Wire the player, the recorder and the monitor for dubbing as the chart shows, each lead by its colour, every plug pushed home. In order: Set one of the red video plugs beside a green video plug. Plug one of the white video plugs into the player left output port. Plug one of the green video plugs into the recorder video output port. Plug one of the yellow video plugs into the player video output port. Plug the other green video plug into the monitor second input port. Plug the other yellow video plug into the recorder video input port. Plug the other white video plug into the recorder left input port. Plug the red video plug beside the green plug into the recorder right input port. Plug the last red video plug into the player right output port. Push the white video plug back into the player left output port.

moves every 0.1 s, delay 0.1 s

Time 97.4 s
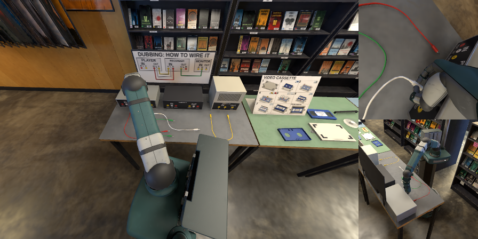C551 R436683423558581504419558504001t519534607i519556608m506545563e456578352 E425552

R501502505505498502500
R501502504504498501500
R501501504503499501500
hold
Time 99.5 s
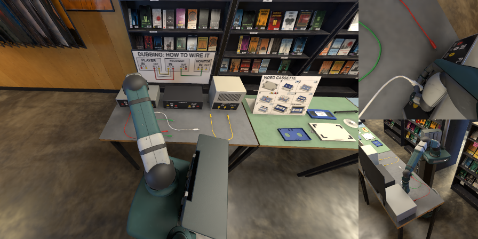C551 R437685427556582513417556506001t519534606i519556607m506545563e458578352 E425552

hold
hold
R500500501501499500500
hold
R499499500501499500500
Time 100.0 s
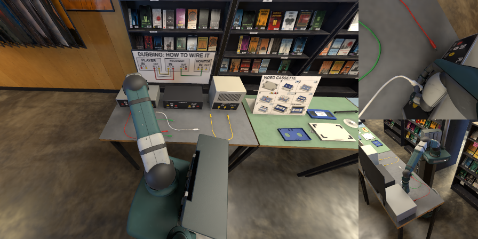C551 R437684427556582513417556506001t518534606i519556607m506545563e458578352 E425552

R499498501501499500500
R499497501502499500500
R499497501502499501500
R498497501502499500500
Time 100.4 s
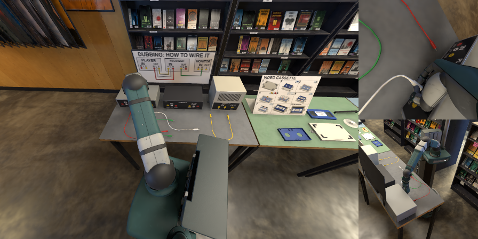C551 R436684427555582516417555506001t518534606i519556608m506545563e458577352 E425552

R499498501501499500500
R499498501501499500500
R500498501501499500500
hold
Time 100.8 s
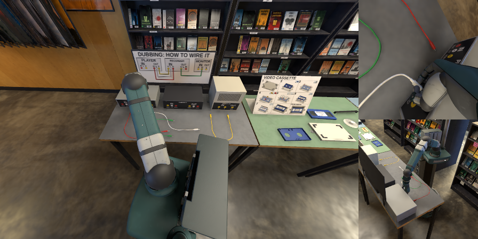C551 R436683428555582518416555505001t518534606i519556608m506545563e458576351 E425552

hold
hold
hold
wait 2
R499499500501500501500t500506498i501492496
